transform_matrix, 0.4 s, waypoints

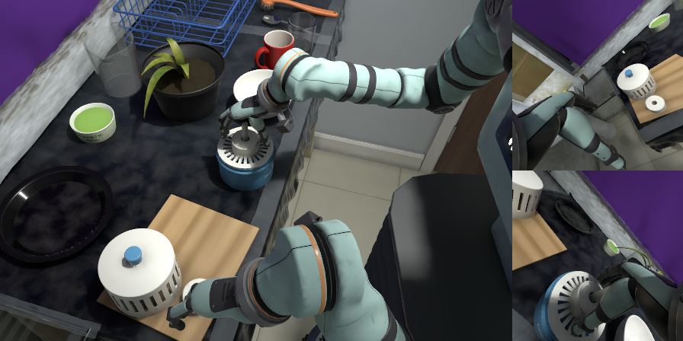R 398 -334 110, 0 0 -100, 97 -25 0, 77, tips 13 -6 105, 18 84 105, 3 84 106. L 395 89 242, 0 0 -100, -100 0 0, 81, tips 13 10 103, 18 -89 104, 3 -89 105. Base. Camera 341 273 768, 4 -62 -78, -100 -5 0
right matrix: 0.252 0.968 -0.002 0.398 0.968 -0.252 0.000 -0.334 0.000 -0.002 -1.000 0.110; gripper: 0.077; thumb: 0.013 -0.006 0.105; index: 0.018 0.084 0.105; middle: 0.003 0.084 0.106
left matrix: 0.000 -1.000 -0.003 0.395 -1.000 0.000 0.002 0.089 -0.002 0.003 -1.000 0.242; gripper: 0.081; thumb: 0.013 0.010 0.103; index: 0.018 -0.089 0.104; middle: 0.003 -0.089 0.105
base: 0.000 0.000 0.000

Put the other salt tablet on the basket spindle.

right matrix: 0.046 0.999 -0.001 0.399 0.999 -0.046 0.000 -0.325 0.000 -0.001 -1.000 0.183
left matrix: 0.000 -1.000 -0.003 0.395 -1.000 0.000 0.002 0.088 -0.002 0.003 -1.000 0.242
